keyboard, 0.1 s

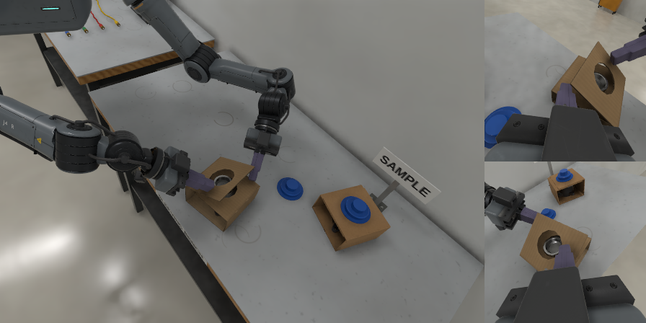R -1 586 383, 83 56 5, 6 0 -100, 0. L 118 619 444, -21 50 -84, -97 0 24, 0. Base. Camera 710, 11 78 62, 99 -14 0

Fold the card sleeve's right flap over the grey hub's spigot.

L> d2 w5
